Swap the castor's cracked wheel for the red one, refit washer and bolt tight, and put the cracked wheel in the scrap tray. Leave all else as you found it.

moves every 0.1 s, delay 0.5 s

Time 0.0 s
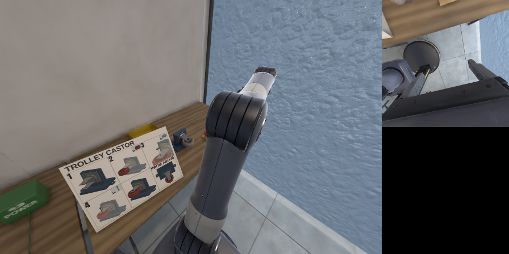C537 R567595370500600499570500571110e520535300

hold
B500497500
B500491500
B500482500
B500472500
B500462500
B500455500
B500449500
R500500500 B500443500
B500438500
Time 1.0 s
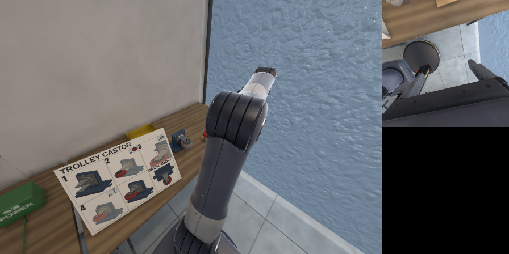C537 R570592375501600500570500571110e523533305

B500435500
B500433501
B500432501
B500433500
B500435500
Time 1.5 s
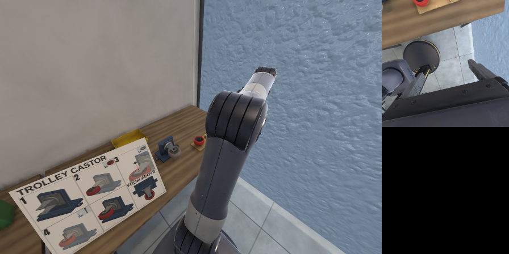C537 R573594378500600499570500571110e526534308

B500438500
B500443500
B500448500
B500455500
B500462500
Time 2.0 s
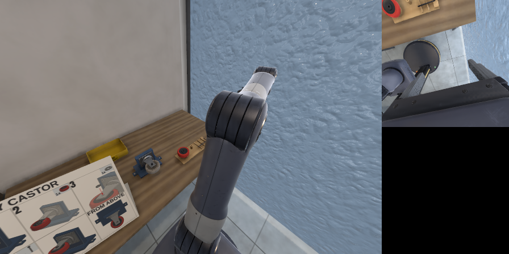C538 R573590378500600499570500571110e526530307

B500471500
B500480500
B500490500
hold
hold
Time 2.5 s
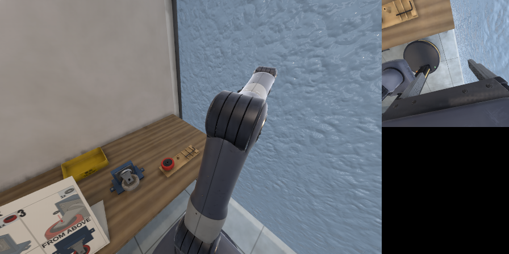C537 R572594375500600499570500572110e525534305

hold
hold
hold
hold
R499502500
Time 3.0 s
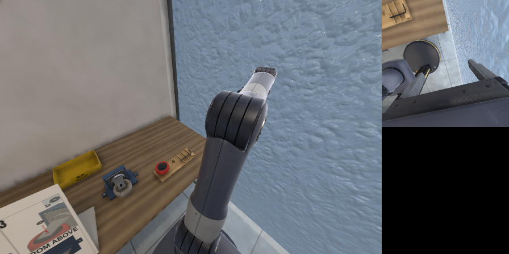C538 R568597374500600499571500571110e520537304

R500508500e500509500
R500516500e500518500
R500522499e500521500
R499525499e500520500
R499523500e500520500
R499519500e500520500
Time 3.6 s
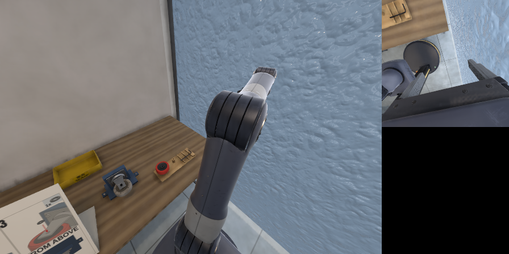C538 R568599374500600499571500571110e520539304

R500517500e500520500
R500512500e500519500
hold
hold
hold
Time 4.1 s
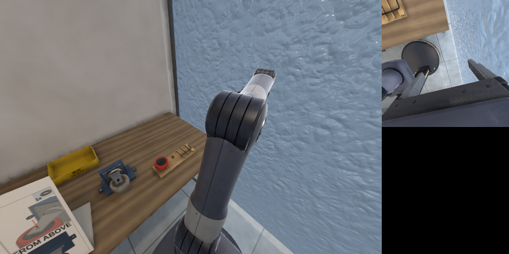C537 R566597373500600499570500571110e519536303

hold
hold
R489502496500505500460
R477503492500512500460
R464503488501518500460
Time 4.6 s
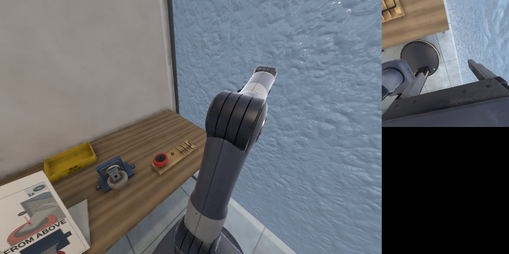C538 R570595370500600499571500570110e522535300

R454505485500523501460
R447506482500527501460
R445507481500529500460
R443507480500529500500
R442508480500530501500
R442508481500530501500
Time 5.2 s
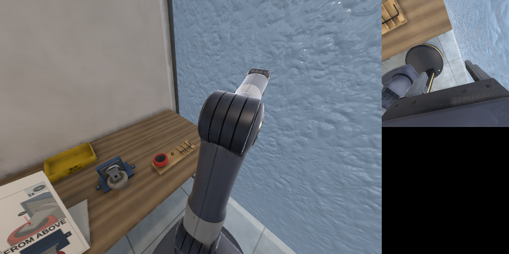C537 R552593369500600500584500554087e508529294

R441507481499530501500
R442507481499530502500
R443507481500530502500
R443507481500529501500
R442507481499530501500
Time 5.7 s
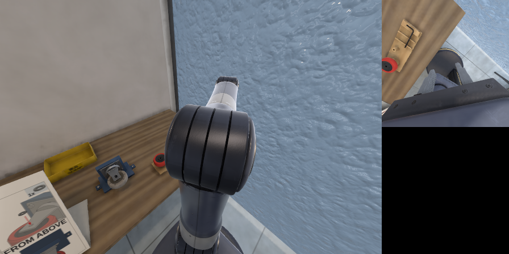C537 R521597359501600500600499502042e500527276

R441507481499530501500
R442507481500530501500
R442507481500530501500
R442507481499530502500
R442507482499530502500
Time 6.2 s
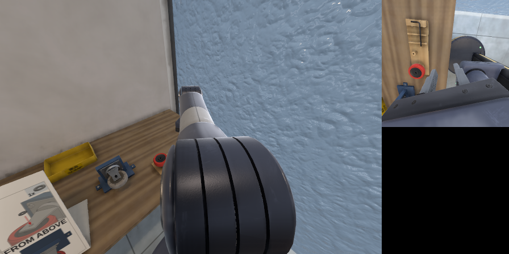C537 R489601349501600500585499448042e503528267

R441507482499530501500
R441507482499530501500
R441507481500530501500
R445507482500528501500
R451506485499525501500
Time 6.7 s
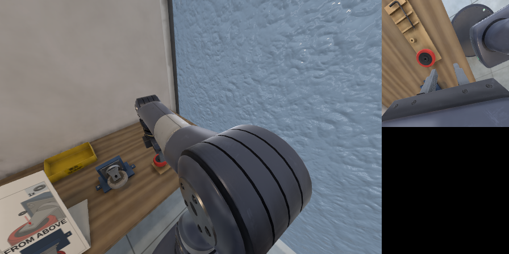C537 R458605339501600500543500410042e505527273

R460504488499520501500
R472503491500514501500
R485502496500507501500
hold
hold
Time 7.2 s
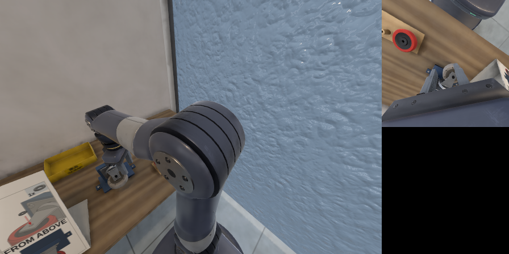C537 R427609329501600501490501401042e493528284

hold
hold
hold
R501499501500501500500
hold
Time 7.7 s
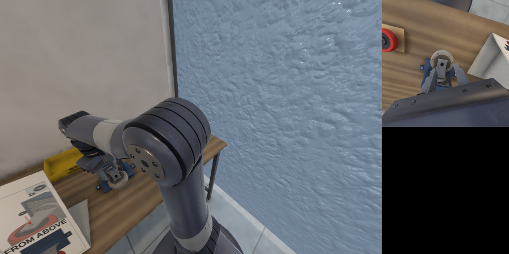C537 R417611326500600500472500404042e488528286

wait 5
R501504501500500500475
R502508503
R502512504500501500500
R502515504500502500500
R502515503
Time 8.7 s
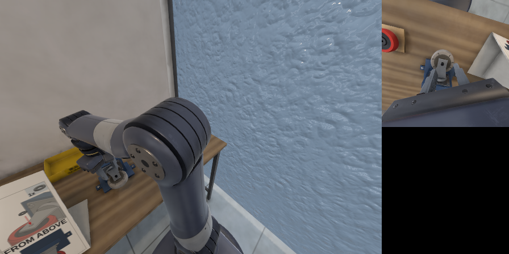C537 R417611326500600500472500404042e488528286

R502512503
R501509501
R501506500500500500483
hold
hold
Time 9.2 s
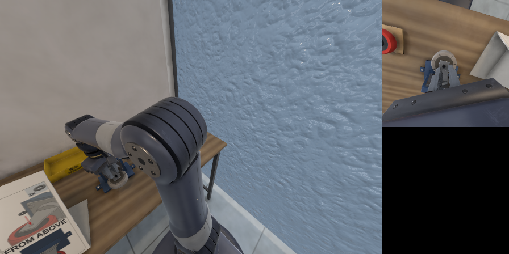C537 R417617328500600500470500405017e486529288

hold
hold
hold
R500500500500496500500
R500500500500475501500
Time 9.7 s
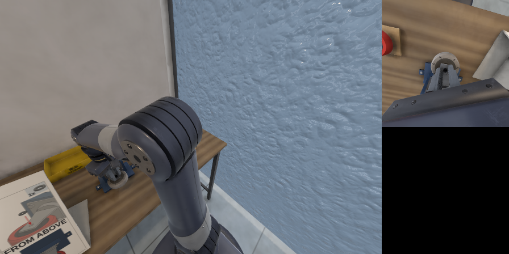C537 R418620328500600500470500405017e485529288

R500500500500453501500
R500500500500444500500
R500500500500441500500
R500499500500441501500
R500499500500442501500
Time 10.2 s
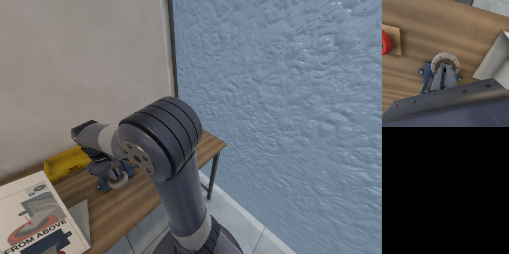C537 R418620328500600500478500403009e485529288

R500499500500442501500
R500499500500441501500
R500499500501441501500
R500499500501442501500
R501499500500442500500
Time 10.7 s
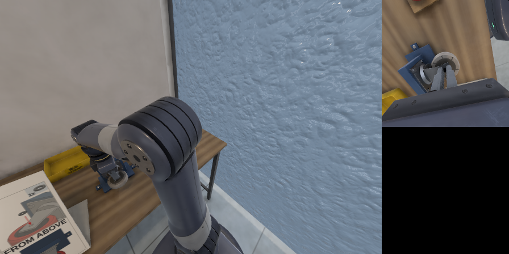C537 R418620328500600500575500434009e485529288

R501499500500442500500
R501499500500440500500
R501499500500441500500
R501499500500441500500
R501499500500441501500
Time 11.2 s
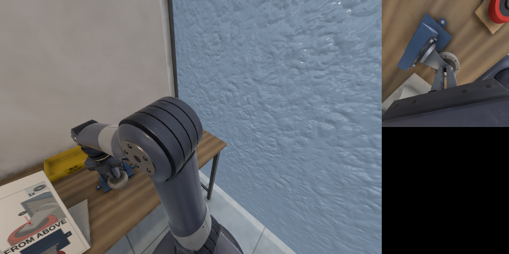C537 R418620328500600500592500538009e485529288

R501499500500442501500
R501499500501442501500
R501499500501441500500
R501499500501442500500
R501499500501441500500
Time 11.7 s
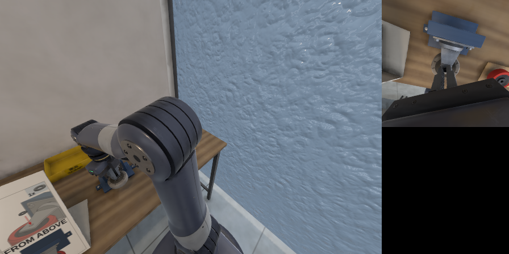C537 R418620328501600500505500600009e485529288

R501499500500441501500
R501499500500441501500
R500499500501441501500
R500499500501442500500
R500499500500445500500
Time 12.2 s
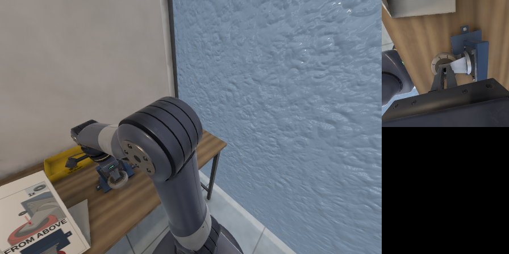C537 R418620328500600500413500548009e485529288

R500499500500466500500
R500499500500489501500
hold
hold
R500499500500500500515
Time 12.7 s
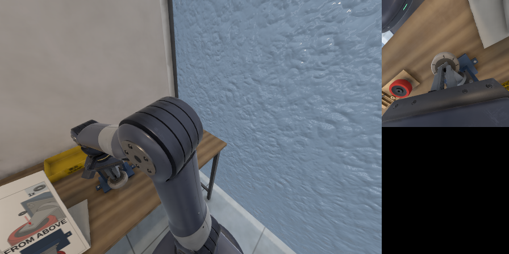C537 R418620328500600500418500443009e485529288

R500499500500500500506
hold
hold
hold
hold
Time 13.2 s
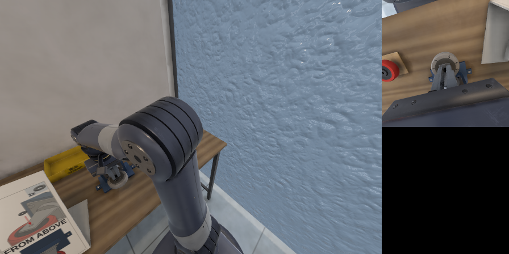C537 R418620328500600500431500428009e485529288

hold
hold
R501500500500504500500
R501500500500525500500
R501500500500547500500
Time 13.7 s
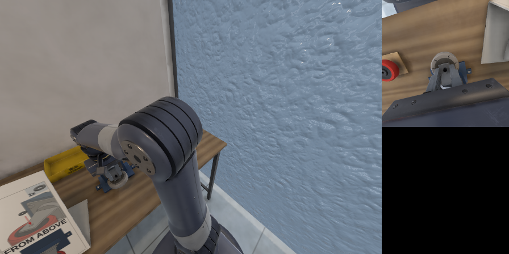C537 R417620328500600500431500428022e485529288

R501500500500557500500
R500499501499558500500
R500499501499559500500
R501500500500559500500
R501500500500559500500
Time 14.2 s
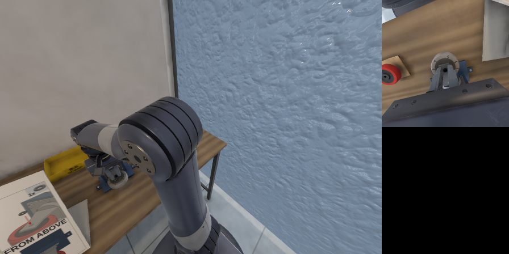C537 R418620328500600500414500448015e485529288

R501500500500559500500
R501500500499559499500
R500500500499558500500
R500500500500559500500
R501499500500559500500
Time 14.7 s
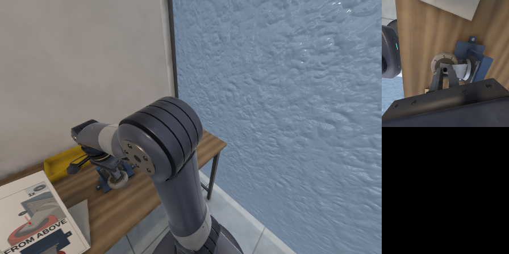C537 R418620328500600500416500554015e485529288

R501499500499559500500
R501500500499554500485
R500500500500533500500
R500500500500511500500
hold
